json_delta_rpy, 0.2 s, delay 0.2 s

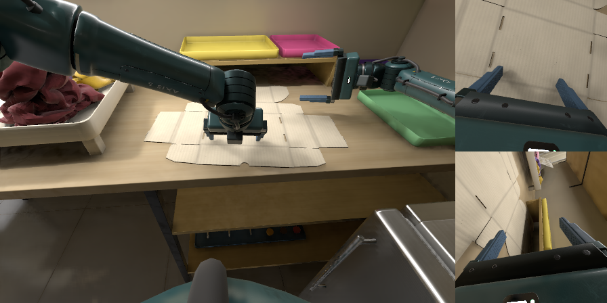R 664 -268 114, 41 90 -17, 7 15 99, 110. L 525 -54 25, 57 -7 -82, -11 -99 0, 110. Base. Head -4 42. Camera 113 -6 342, 74 -5 -67, -7 -100 0

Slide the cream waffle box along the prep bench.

{"left": {"position": {"x": 0.0, "y": 0.0, "z": -5.2}}}
